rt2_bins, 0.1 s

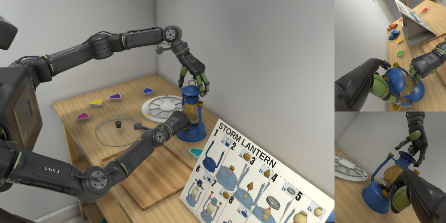R 619 215 68, 46 52 -72, 48 53 70, 0, tips 21 44 81, 17 49 125, 6 44 74, -10 40 66, -22 38 60. L 654 256 212, 0 1 -100, -73 68 1, 95, tips 15 8 124, 24 -101 125, 6 -102 125, -10 -40 64, -22 -39 59. Base. Camera 483 -962 870, 5 85 -53, 100 -7 -2

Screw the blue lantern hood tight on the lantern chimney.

0 128 128 128 128 128 128 255 128 128 128 128 128 128 128 128 128 128 128 128 128 128 128 128 128 127 128 128 160 4 128 128 128 128 128 128 128 128 128 128 128 129 128 128 128 128 128 128
